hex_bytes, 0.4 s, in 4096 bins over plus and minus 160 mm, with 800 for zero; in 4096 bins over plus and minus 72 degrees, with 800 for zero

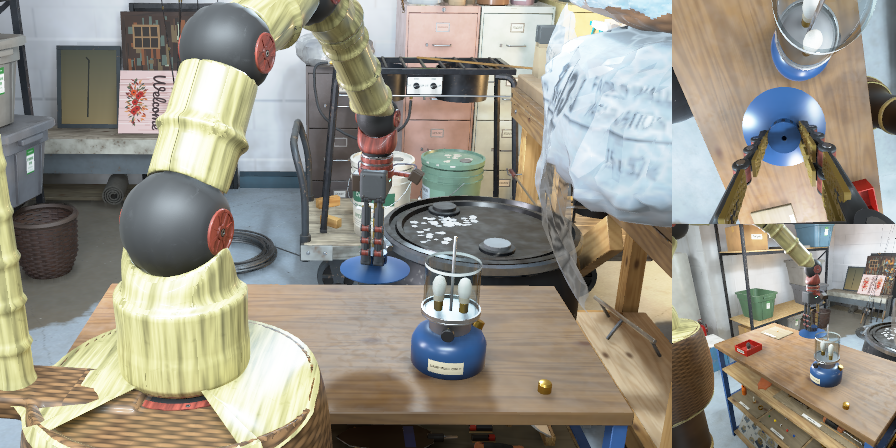R 83 600 1461, 0 100 1, -21 1 -98, 46. Camera 810, 0 35 94, 100 -1 0

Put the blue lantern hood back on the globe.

A178C8424800800800B6F
